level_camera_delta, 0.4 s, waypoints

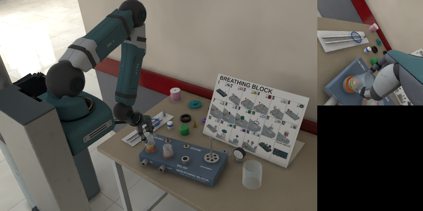R -146 866 1098, 16 98 -8, 43 0 90, 22, tips 15 20 124, 15 70 126, 6 44 67. Base. Camera 996, -6 54 84, 99 12 0

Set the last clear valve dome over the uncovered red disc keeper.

R501508501500499500485t500504499i500496499 B500500500
